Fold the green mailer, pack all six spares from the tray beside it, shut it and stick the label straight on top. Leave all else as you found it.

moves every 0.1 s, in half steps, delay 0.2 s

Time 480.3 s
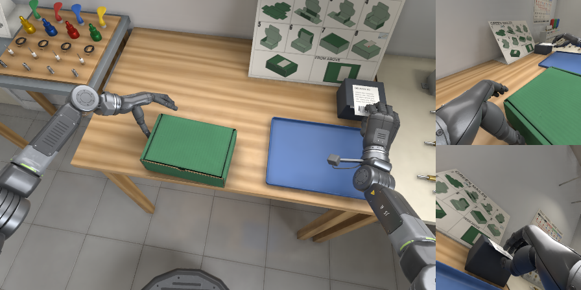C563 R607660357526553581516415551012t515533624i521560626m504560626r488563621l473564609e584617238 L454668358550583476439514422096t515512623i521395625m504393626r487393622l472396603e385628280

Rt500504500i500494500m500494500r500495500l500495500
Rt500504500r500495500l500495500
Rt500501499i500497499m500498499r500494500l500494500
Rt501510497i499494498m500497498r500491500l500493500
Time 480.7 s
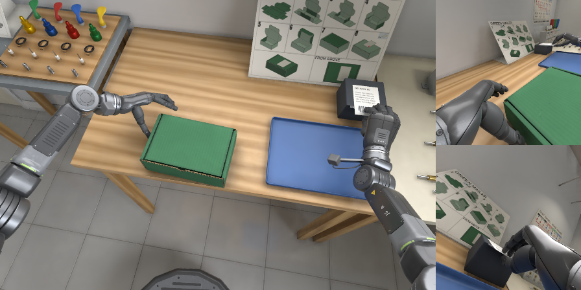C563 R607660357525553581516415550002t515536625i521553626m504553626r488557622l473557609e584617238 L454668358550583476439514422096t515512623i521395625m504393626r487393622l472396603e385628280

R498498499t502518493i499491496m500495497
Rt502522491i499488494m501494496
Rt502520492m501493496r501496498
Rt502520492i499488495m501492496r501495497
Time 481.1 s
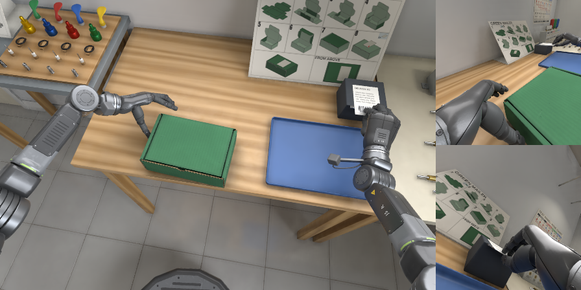C563 R607660357526553581516415550000t515538624i521552626m504553626r487550623l473550609e584617238 L454668358550583476439514422096t515512623i521395625m504393626r487393622l472396603e385628280

hold
Rm500493497
Rr501496498
hold
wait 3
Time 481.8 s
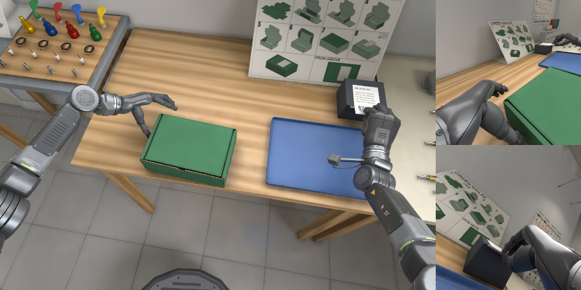C563 R608660357526552581516415550000t515539624i521551625m504552625r488550622l473549609e584617238 L454668358550583476439514422096t515512623i521395625m504393626r487393622l472396603e385628280

R499498497
R499494497500500500500
R498488499
R498484499503500499500
R498480499
R497480498503500499500
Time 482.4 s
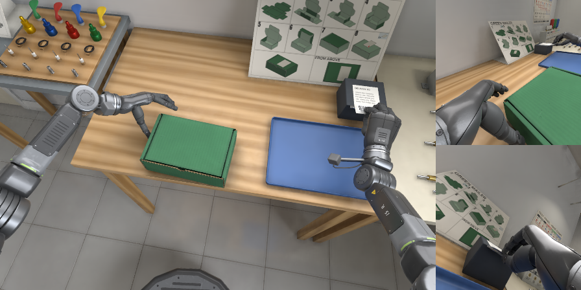C563 R608659357526552581516415550000t515539624i521551625m504552625r488550622l473549609e584617238 L454668358550583476439514422096t515512623i521395625m504393626r487393622l472396603e385628280

R497482498503500499500
R498486499
hold
hold
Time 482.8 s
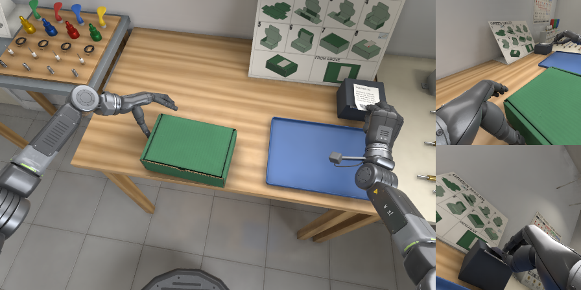C563 R608656357526550582515414548000t516541623i521551625m504550625r488548621l473549609e584616237 L454668358550583476439514422096t515512623i521395625m504393626r487393622l472396603e385628280

hold
hold
hold
hold
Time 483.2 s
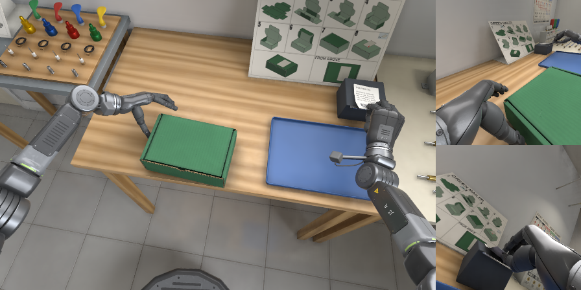C563 R608655358526550582515414548000t516541623i521551625m504550625r488548621l473549609e584616237 L454668358550583476439514422096t515512623i521395625m504393626r487393622l472396603e385628280

hold
hold
hold
hold
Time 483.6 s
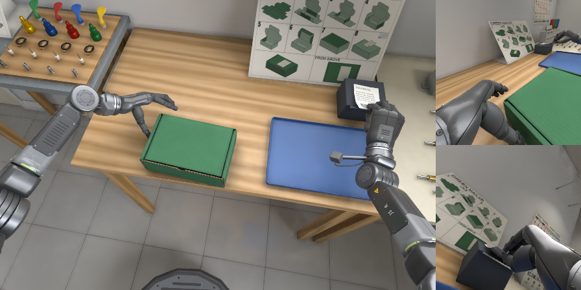C563 R608655358526550582515414548000t516541623i521551625m504550625r488548621l473549609e584616237 L454668358550583476439514422096t515512623i521395625m504393626r487393622l472396603e385628280

hold
hold
hold
hold
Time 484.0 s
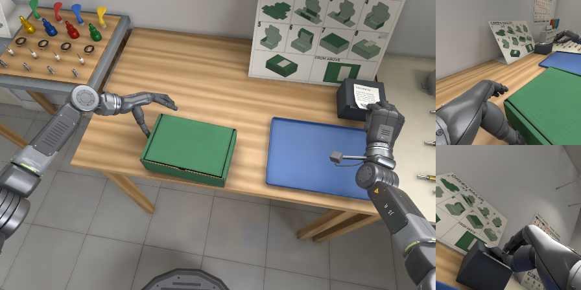C563 R608655358526550582515414548000t516541623i521551625m504550625r488548621l473549609e584616237 L454668358550583476439514422096t515512623i521395625m504393626r487393622l472396603e385628280

hold
hold
hold
hold
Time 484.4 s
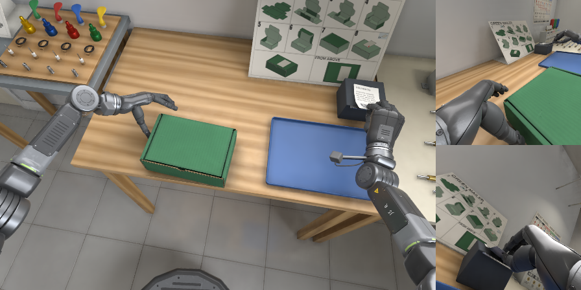C563 R608655358526550582515414548000t516541623i521551625m504550625r488548621l473549609e584616237 L454668358550583476439514422096t515512623i521395625m504393626r487393622l472396603e385628280

hold
hold
hold
hold
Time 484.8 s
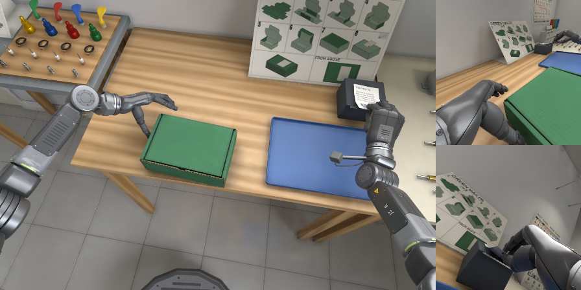C563 R608655358526550582515414548000t516541623i521551625m504550625r488548621l473549609e584616237 L454668358550583476439514422096t515512623i521395625m504393626r487393622l472396603e385628280

Rt501517493i498488495m501496498r500499499
hold
hold
hold
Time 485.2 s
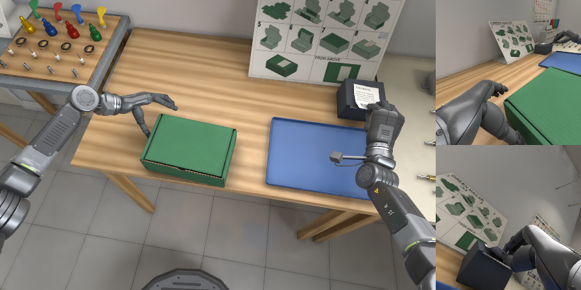C563 R608655358526550582515414548000t515541623i520551625m504550625r488548621l473549609e584616237 L454668358550583476439514422096t515512623i521395625m504393626r487393622l472396603e385628280

hold
hold
hold
hold
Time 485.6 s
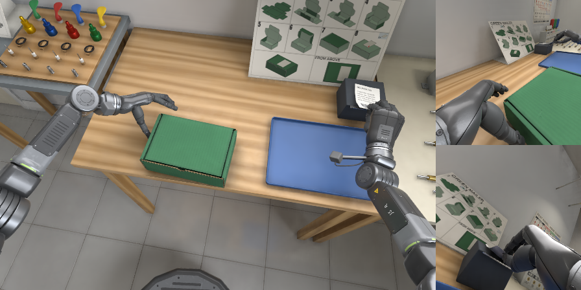C563 R608655358526550582515414548000t515541623i519551625m505550625r488548620l473549609e584616237 L454668358550583476439514422096t515512623i521395625m504393626r487393622l472396603e385628280

hold
Rt502517493i501487494r500499500
hold
hold
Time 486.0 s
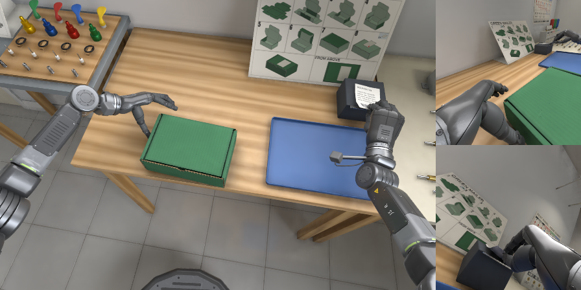C563 R608655358526550582515414548000t515541623i519551625m505550625r488548620l473549609e584616237 L454668358550583476439514422096t515512623i521395625m504393626r487393622l472396603e385628280

R494480494504500498500
R490464489508500498500i499489495
R483450482512500496500
R472448477515500495500e516482479
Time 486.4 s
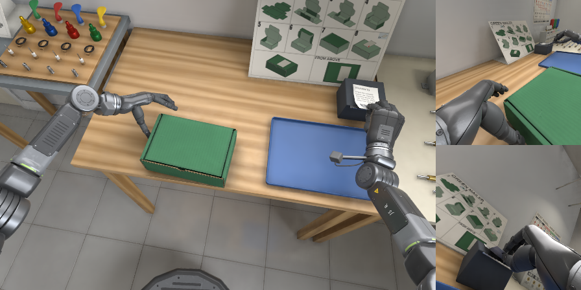C563 R607653357526549583514413547000t516541623i521550625m505550625r488548621l473549609e585615236 L454668358550583476439514422096t515512623i521395625m504393626r487393622l472396603e385628280

R452450467515502495500 Le499494502
R435454460514502497500
R424466456512502496500
R423480453512502496500
